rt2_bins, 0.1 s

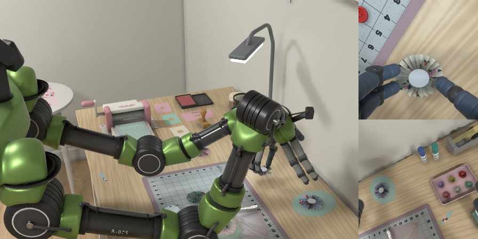R 725 -267 321, 57 -5 -82, -32 -93 -17, 126, tips 0 -75 146, 12 74 147, -12 74 147. L 792 93 57, 0 0 -100, 87 50 0, 40, tips 0 28 144, 12 -29 146, -12 -29 146. Camera 156 -1222 993, 23 86 -46, 96 -28 -3

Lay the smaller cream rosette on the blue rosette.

0 128 128 128 128 128 128 0 128 128 128 128 128 128 128 128 128 129 126 128 128 128 128 205 128 128 128 128 128 128 128 128 128
